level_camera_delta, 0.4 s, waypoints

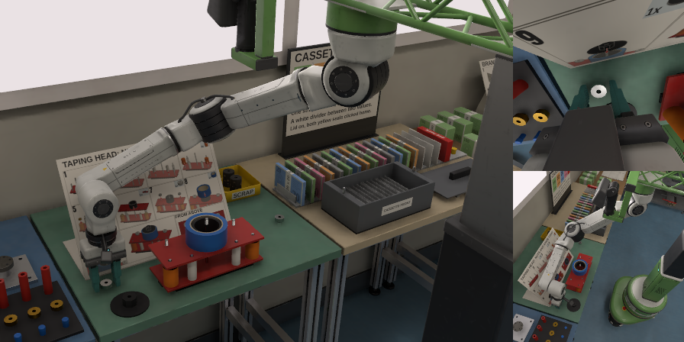R -329 915 1176, 0 100 0, 87 0 50, 40. Base. Camera 931, 2 46 89, 100 -4 0

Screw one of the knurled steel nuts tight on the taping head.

R499500501500501500460 B500500500
